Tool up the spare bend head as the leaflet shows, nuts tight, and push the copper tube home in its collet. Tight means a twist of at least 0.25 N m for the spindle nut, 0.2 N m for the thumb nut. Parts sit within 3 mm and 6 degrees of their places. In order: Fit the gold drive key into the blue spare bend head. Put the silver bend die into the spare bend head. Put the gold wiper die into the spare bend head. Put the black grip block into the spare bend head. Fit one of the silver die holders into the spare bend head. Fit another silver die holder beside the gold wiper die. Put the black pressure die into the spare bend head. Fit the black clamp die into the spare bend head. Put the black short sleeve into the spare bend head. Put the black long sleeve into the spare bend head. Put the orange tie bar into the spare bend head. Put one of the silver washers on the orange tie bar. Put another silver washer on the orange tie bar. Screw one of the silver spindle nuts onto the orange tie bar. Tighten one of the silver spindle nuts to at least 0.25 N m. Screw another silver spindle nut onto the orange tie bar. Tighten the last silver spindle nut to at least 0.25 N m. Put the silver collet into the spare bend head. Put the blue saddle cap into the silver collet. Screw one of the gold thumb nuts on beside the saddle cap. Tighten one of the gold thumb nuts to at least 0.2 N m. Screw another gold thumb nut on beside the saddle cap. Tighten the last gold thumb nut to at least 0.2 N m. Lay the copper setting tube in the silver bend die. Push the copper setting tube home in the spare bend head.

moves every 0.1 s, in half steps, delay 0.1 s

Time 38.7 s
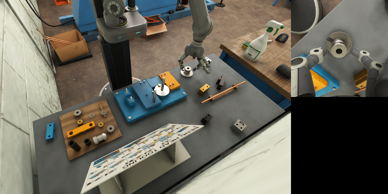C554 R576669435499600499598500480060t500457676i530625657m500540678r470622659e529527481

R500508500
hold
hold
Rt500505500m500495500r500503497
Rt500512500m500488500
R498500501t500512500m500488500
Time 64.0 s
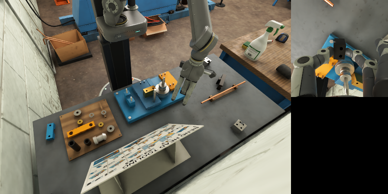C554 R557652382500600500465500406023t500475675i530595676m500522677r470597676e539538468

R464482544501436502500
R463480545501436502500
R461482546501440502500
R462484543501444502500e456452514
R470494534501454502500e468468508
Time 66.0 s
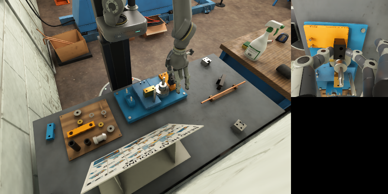C554 R544654398501600499547498412023t500475675i530595676m500522677r470595676e524521471

R499506498
R498506501
R498508501
R500508500
R500506500
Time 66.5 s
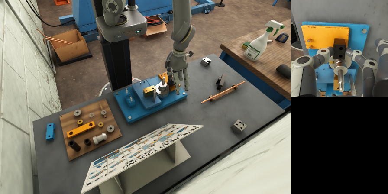C554 R544657398501600499547498412023t500475675i530595676m500522677r470595676e525522470

R500506500
R498504501
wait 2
R500500500t500519493m500470487
Rt500507498m500489497
Rt500499500m500501500
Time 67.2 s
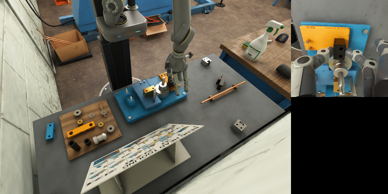C554 R544659398501600498547498412024t500475675i530595676m500522678r470595676e525522469

R501496502t500498500m500502500
R504484503t500497500m500503500
R509470509500502500500t500496500m500503500
R531472529500512500500t500487500i500515492m500512500r500514492
R554484551500522500500t500485500i500519489m500516500r500520488
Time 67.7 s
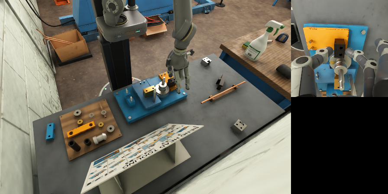C554 R547654401501600498543498410036t500469676i530598675m500528678r470598675e524520473

R573494565500532500500i500523486r500520487e527518567
R582498574503540501500i500516489r500515489
R586496577503546501500i500511492r500511492
R586496577502550499500i500505495
R586494577500552500500i500502498r500504497e522538576
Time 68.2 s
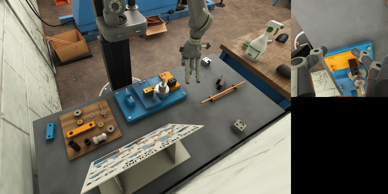C554 R572652423500600499499499400061t500457676i530621660m500541678r470624658e531527493

R584494578502554499500i500504496e522544576
R586496577502556499500i500505496
R585496575502556499500
R586496577501554497500
R586494577501552497500i500501499
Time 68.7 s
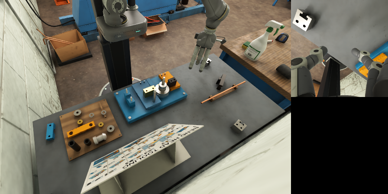C554 R597650444500600499448500415061t500457676i530625657m500542678r470624657e537540512

R582496574502550499500e516556543
R577500568502546499500
R562518558502540499500
R545534542502534499500
R523544522502524499500
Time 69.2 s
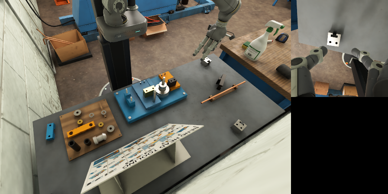C554 R614654459499600500420500440061t500457676i530625657m500542678r470624657e542556521

R507540505501514497500
R499524498
hold
hold
hold
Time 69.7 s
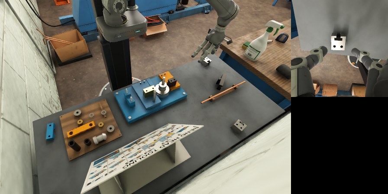C554 R615659460501600500416501445061t500457676i530625657m500542678r470624657e543559521

hold
hold
R502500499
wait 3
R500512500
R501528502
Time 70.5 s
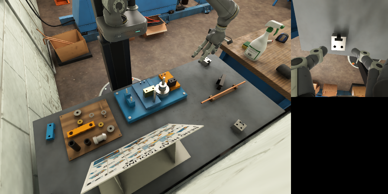C554 R615660460501600500416501445061t500457676i530625657m500542678r470624657e543560521

R503538501498502501500
R501540502
R498536501500500500500e508526503
R500530500
R500524500
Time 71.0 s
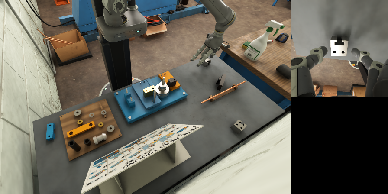C554 R615670460500600500416500446061t500457676i530625657m500542678r470624657e545567522

R500516500
hold
hold
hold
R500500500t500508500m500491500
Rt500512500m500488500
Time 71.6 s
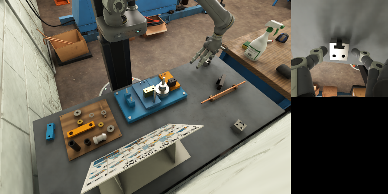C554 R615673460500600500416500446059t500458676i530625657m500540678r470624657e546568521

Rt500512500m500488500
Rt500501500m500498500
R497500499t500506498i500497502m500489497r500499501
Rt500517495i500494505m500474491r500495504
Rt500527490i500493506m500462483r500492507
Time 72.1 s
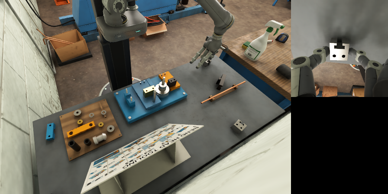C554 R615673460500600500416500446040t500465676i530622659m500529678r470623659e546568522

R500496500t500526491i500492506r500492506
R497480499t500528490i500492506m500462483r500492506
R491462496i500492506r500492506
R467456481500502500500t500527491i500492505r500492505
R440456468i500492505r500492505
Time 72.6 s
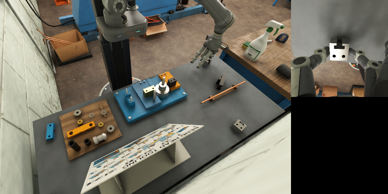C554 R612667459500600500416500446039t500467675i530610668m500529677r470610669e544563522

R418462455500502500500i500492505r500494504e480452504
R404468447500502500500i500492505r500493504e481454499
R400474444501504502500i500492504r500495503
R400474444
R401474441499502503500
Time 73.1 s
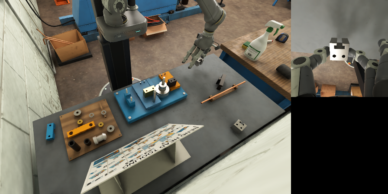C554 R589661446501600500415501448039t500467675i530599675m500529677r470601674e538549521

R400474440498504501500i500497501r500499500e488460477
R400474440e488462473
R399470442501504502500e487460466
R401470446501504502500r500497501
R401472446
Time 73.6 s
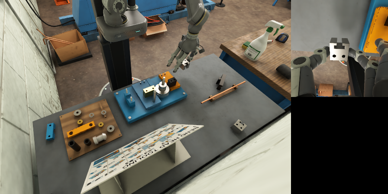C554 R561654430501600500413501451039t500467675i530595676m500529677r470600674e534537512

R406476446499502503500r500496502
R412478449499504503500
R426486458
R442498467
R466512479
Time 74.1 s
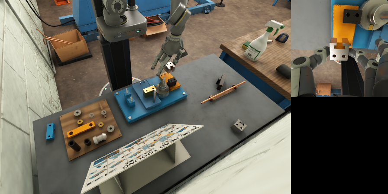C554 R538650417500600500412500453039t500467675i530595676m500529677r470595676e531529500

R486522491
R497514499
R500502500500502500500
R500496500
hold
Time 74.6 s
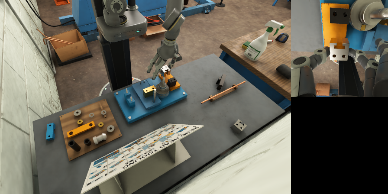C554 R534653415500600500412500453039t500467675i530595676m500529677r470595676e533530498

hold
R501500502
R501504502e506510508
R501504502497500499500e506510508
R501504502e503504505
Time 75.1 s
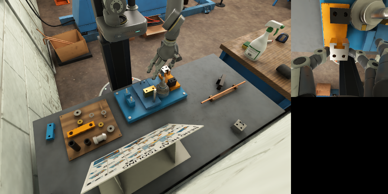C554 R535654415500600500412500453039t500467675i530595676m500529677r470595676e534532499

R499506503e502504499
R498506501e503504496
R500504500e503504496
R501506502e503504496
R501506502
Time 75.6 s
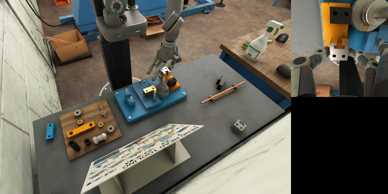C554 R535657415500600499412500453039t500467675i530595676m500529677r470595676e536533498

R500506500
R500506500
R500506500
R500506500
R500504500
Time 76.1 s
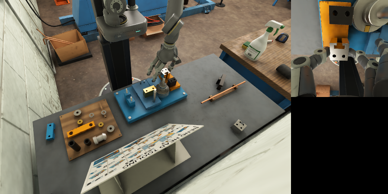C554 R535660415500600499412500453039t500467675i530595676m500529677r470595676e537535498

R500502500
R500498500
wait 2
R500500500t500514496m500479493
Rt500500501m500499500
Rt500498500m500501500
R500496500t500497500m500502500
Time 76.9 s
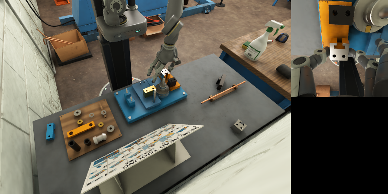C554 R535660415500600499412500453042t500466676i530595676m500531678r470595676e537535497

R500484500t500497500m500503500
R498466501499500498500t500492500i500508496m500508500r500508496
R498444501496498497500t500492500i500517491m500510500r500517491
R500426500495496496500i500517490r500518489
R511412490493496495500i500516489m500504500r500515490
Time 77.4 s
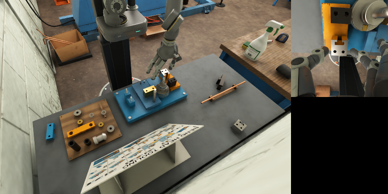C554 R535651415502600497412500452058t500458676i530606670m500540678r470607671e530527502

R525410475492496493500i500514490r500511492
R550438458489494492500r500510492e489492506
R571472438488494490500i500506495r500507494e518514483
R582498427488494490500i500502498e536526465
R582514427488494490500t500499500i500502498r500503497
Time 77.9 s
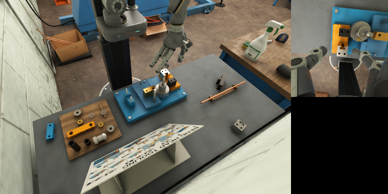C554 R550635402511599487415503447063t500456676i530622660m500542678r470623658e529526501

R578520429488496490500i500504496
R578522429487496489500
R582522427485494490500i500504496r500503497
R582522427485494490500i500503497e539550462
R581524430485496490500
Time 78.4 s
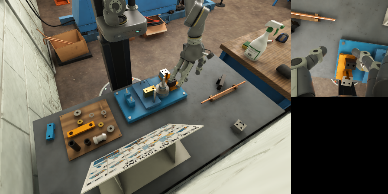C554 R570640384518596478418503443063t500456676i530622660m500542678r470622660e540538488

R581524430485496490500
R580522428485494490500
R581522426485494490500i500503497r500504496
R581524426487496489500e524560451
R581524426487496489500
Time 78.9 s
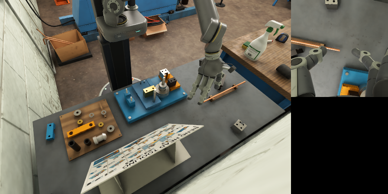C554 R593646364527591468421502439063t500455676i530620661m500542678r470622660e548553474

R582524427488496490500i500503497
R582524427486496491500
R580524428486496491500i500503497
R578522434489496492500i500503497
R568520441491498491500i500503497
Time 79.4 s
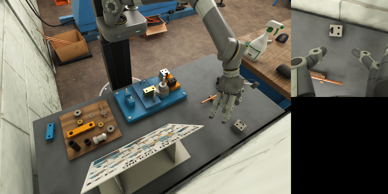C554 R618653342534585460423500436063t500455676i530618663m500542678r470622660e550572456

R555520450494498492500i500503497
R535526468494498494500e493550461
R516532483
R506522494
Ri500506495
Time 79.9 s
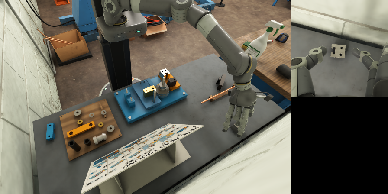C554 R626659334537583457424500435063t500455676i530616665m500542678r470622660e548584446

hold
hold
R502514499499502498500i500505496
R503530501497506499500i500505496
R503540501498506501500i500505496
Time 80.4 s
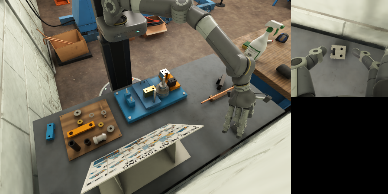C554 R626661334537582456423501436063t500455676i530620661m500542678r470622660e549586447

R503540501500504500500i500504496
R499536498
R500530500i500503497
R500522500
R498516501
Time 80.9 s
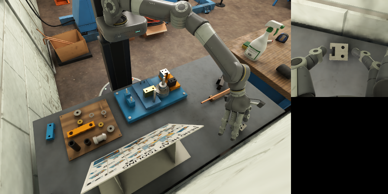C554 R627671334536582455421500438063t500455676i530622660m500542678r470622660e548591445

R497510499i500504496
hold
Ri500504496
R500498500i500503497
Rt500504500m500496500r500503497
Rt500512500m500488500
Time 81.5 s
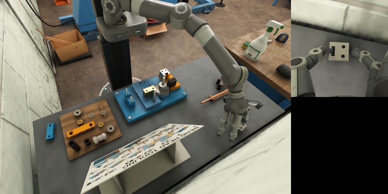C554 R627673334536582455421500438060t500457676i530621660m500540678r470621660e548592445

hold
Rt500512500m500488500
Rt500503499i500503497m500496499r500503497
Rt500511497i500500499m500481494r500501499
Rt500521493i500497502m500467487r500497502
Rt500526491i500494504m500461484r500494504
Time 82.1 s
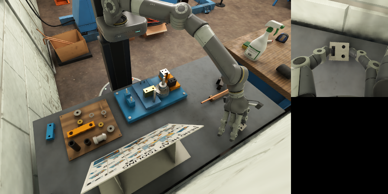C554 R627673334536582455421500438042t500465676i530618662m500531678r470619662e548592445

R498496501i500495504r500494505
R498482501t500527491i500497502m500461484r500496503
R496462502i500499501
R486438507500502500500m500461483r500498501
R470424516503506501500i500497502m500460483e512446544
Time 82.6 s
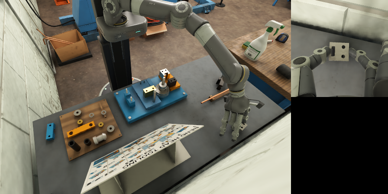C554 R626668334536582455421500438041t500467675i530610669m500531678r470610669e549587448

R446432531507514501500i500498501r500498501
R422446541510524502500r500496502
R410454548513530502500i500498501r500495503
R405456550514534504500i500496502r500495503
R405460552514536504500r500495503
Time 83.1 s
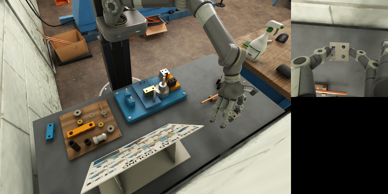C554 R604652345525586456409505458041t500467675i530606671m500531678r470604673e552569466

R407462551514540504500i500496502e503474562
R406460550513542507500i500496502r500498501
R404460549511544508500i500496502
R404460549510546506500i500496502
R405462548508546507500
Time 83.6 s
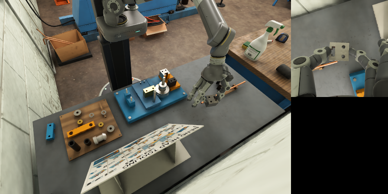C554 R578642359505591459400505497041t500467675i530599674m500531678r470600675e552562483

R408464549506548508500i500497501r500499500
R410464548503548510500e502514546
R407462547500548509500i500497501r500499500
R405462548498548510500r500497501
R404462549498548510500
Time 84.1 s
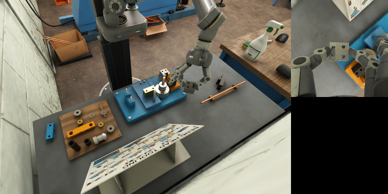C554 R554634371485592463407500537040t500467675i530596676m500531678r470598675e552564496

R405464550496546509500r500497501
R407464551494544510500
R407462551492542511500
R406462550489540510500
R405466548489538510500
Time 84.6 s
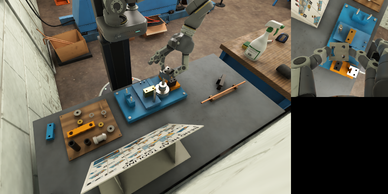C554 R528625385464588468430497571040t500467675i530595676m500531678r470595676e551568508

R404476549489536510500
R406496545489534510500
R427538537491524509500
R453578523497512506500
R478594509
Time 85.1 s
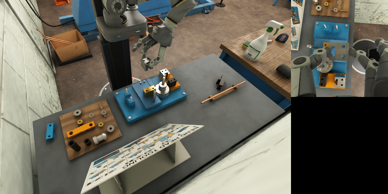C554 R504630397450582472452501588040t500467675i530595676m500531678r470595676e551581515

R492592502
R498578501
R499564503
R501546502
R501530502
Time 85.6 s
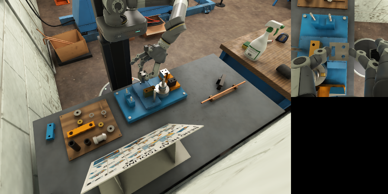C554 R502651398449582473453500588040t500467675i530595676m500531678r470595676e551596515

R501514502
hold
hold
hold
R500498500
R500502500
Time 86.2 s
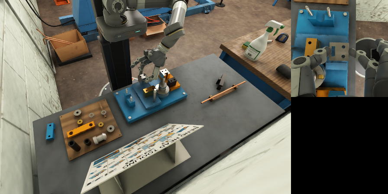C554 R503654398449582473453500588040t500467675i530595676m500531678r470595676e551597515

R500504500503500501500
R500504500
R500506500
R501506502
R501506502
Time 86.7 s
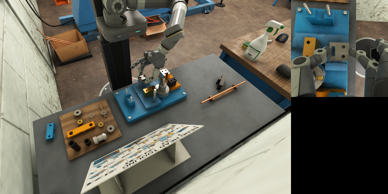C554 R503656398449582474453499588040t500467675i530595676m500531678r470595676e552598514

R500506500
R500506500
R500506500
R500506500
R500506500
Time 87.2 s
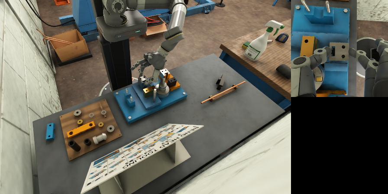C554 R503659398449582474453499588040t500467675i530595676m500531678r470595676e551600514

R500506500
R500506500
hold
hold
R500498500
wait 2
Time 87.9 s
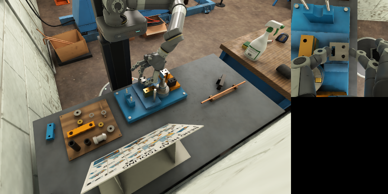C554 R503660398449582474453499588041t500467675i530595676m500531678r470595676e551600514

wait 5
R500502500t500518495m500471490
Rt500505499m500491498
Rt500499500m500501500
Rt500498500m500502500
R498490501t500497500m500503500
R499476503t500496500i500502499m500504500r500502499
R498466501t500495500i500515492m500505500r500515492
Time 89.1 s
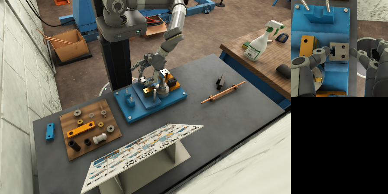C554 R503657398449582474453499588050t500462676i530596676m500536678r470596675e551599514

R500466500i500520489r500517491
R500480500i500519488m500502500r500516490
Ri500515489r500515489
Ri500510492r500513490
Ri500507494
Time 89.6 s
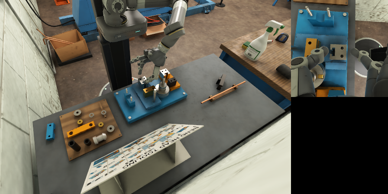C554 R502653398449582474453499588055t500459676i530621660m500538678r470620661e552596514

R499496498t500496500m500504500
R500472500t500487500m500513500r500502498
R503446501t500479500m500521500
R510422502t500474500m500525500
R525412500502498499500t500475500m500524500
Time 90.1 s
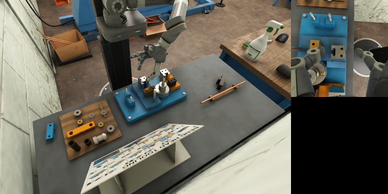C554 R504642398450582474453499588093t500441676i530624657m500558678r470624657e552588515

R558430503512486501500
R588456508522472502500t500490500
R607486509528464501500
R611512509530458500500
R611522509530454498500t500499500
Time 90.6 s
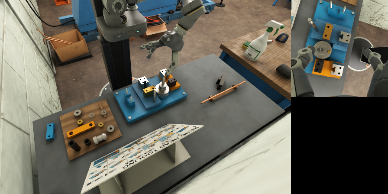C554 R531634400457587478428481566125t500425676i530624657m500573678r470625657e549570514

R609522510529450496500
R609524510531446495500
R609524510530444493500
R611524509529442491500
R612522511528440492500
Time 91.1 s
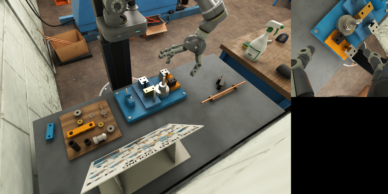C554 R563640404470594485405472513126t500424676i530624657m500574678r470625657e548557506

R611522509527438490500
R611524509525438487500
R611524509522438486500
R612522511519438488500e506502452
R612524511516442487500e510512450
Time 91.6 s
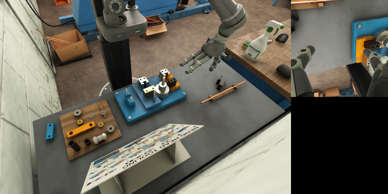C554 R591646406483598492412482456126t500424676i530624657m500574678r470625657e548553491

R609526510515444485500e510518447
R607524509512448485500
R604524508510454485500
R592524508508462489500
R575522505506470490500
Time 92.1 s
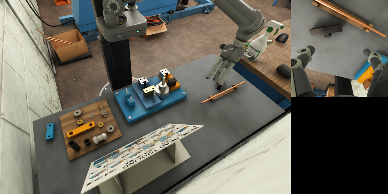C554 R623652410496600499443497418126t500424676i530624657m500574678r470625657e551562475

R548528504504478491500
R523534501503486492500
R509524500502494495500
R503508501501498497500
hold
